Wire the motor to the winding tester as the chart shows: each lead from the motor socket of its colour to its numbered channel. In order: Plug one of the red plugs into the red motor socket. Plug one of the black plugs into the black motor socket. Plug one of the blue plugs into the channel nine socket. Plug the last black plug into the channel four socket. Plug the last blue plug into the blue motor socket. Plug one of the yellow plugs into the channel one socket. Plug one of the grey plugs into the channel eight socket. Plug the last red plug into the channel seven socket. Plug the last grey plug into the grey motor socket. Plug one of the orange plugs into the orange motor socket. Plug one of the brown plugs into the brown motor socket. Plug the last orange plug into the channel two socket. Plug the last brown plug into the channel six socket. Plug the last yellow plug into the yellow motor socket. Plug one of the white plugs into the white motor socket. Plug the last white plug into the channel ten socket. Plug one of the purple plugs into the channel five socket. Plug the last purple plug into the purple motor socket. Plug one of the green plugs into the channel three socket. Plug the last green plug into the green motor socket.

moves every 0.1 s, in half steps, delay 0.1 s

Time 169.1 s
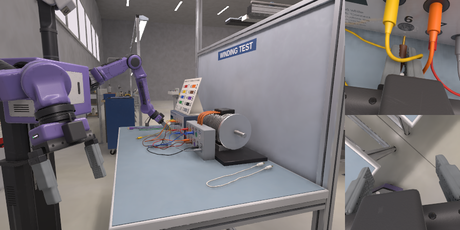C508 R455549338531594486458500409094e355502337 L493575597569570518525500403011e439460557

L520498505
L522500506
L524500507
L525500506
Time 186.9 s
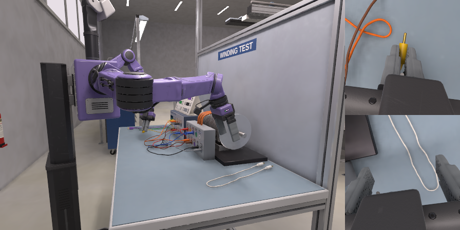C508 R556549434533594507521500402094e476502372 L453572564484586453405500532011e424450581

L544480454500450500500e493480484
L546482455500450500500e493482484
L545484457500448500500e493484489
L545484457500448500500e493486491
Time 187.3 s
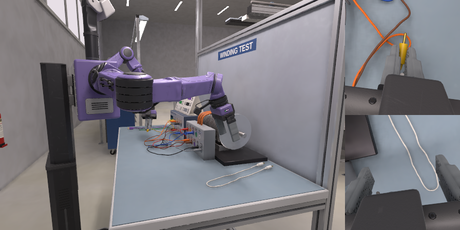C508 R556549434533594507521500402094e476503372 L460569556498587450400500504011e423447579

L543486456498450499500e495486490
L546488455498450499500e496488491
L546488455500450500500
L545488457500450500500
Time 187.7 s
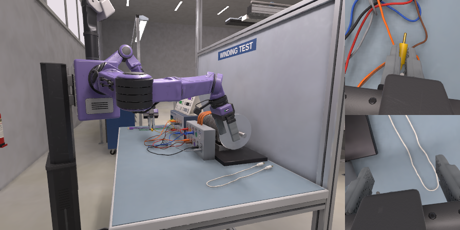C508 R556549434533594507521500402094e476503372 L468566549512587451403500475011e422444577

L544488459500450500500
L544488459501450498500
L544488459501450498500
L545488457501450498500
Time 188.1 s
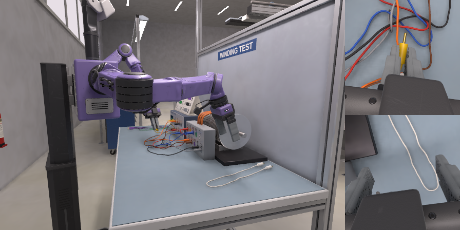C508 R556549434533594507521500402094e476503372 L476564542526587457415500448011e422443575

L544488459500450500500
L544488459500450500500
L543488460498450499500
L544488459498450499500
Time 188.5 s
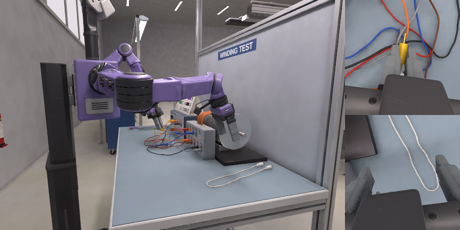C508 R556549434533594507521500402094e476503372 L483563535537587467433500425011e424444574

L543486460498450499500e519524507
L543486460500450500500e525522494
L541486459500450500500e529518483
L541488459500450500500
